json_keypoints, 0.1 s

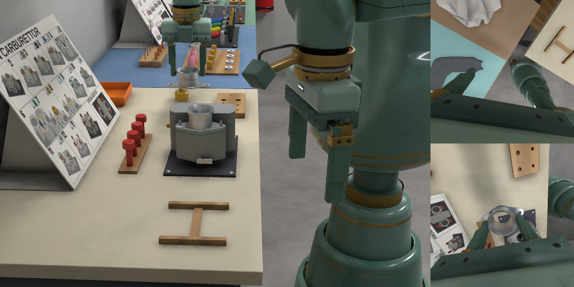R 368 -268 150, 0 0 -100, -96 28 1, 58. L 335 430 222, 0 0 -100, 0 -100 0, 110. Base. Camera 590 1008 529, -20 -89 -40, -98 22 -1
{"right": {"points": [368.6, -268.7, 269.7, 405.5, -279.0, 149.5, 330.7, -257.5, 149.9]}, "left": {"points": [335.2, 430.5, 341.8, 335.1, 365.3, 221.9, 335.2, 495.3, 221.7]}, "base": [0.0, 0.0, 0.000]}

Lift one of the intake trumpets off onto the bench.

{"right": {"points": [378.7, -301.6, 258.3, 413.5, -311.7, 138.2, 343.3, -291.5, 138.4]}, "left": {"points": [335.3, 430.5, 341.7, 335.2, 365.4, 221.7, 335.3, 495.4, 221.6]}}
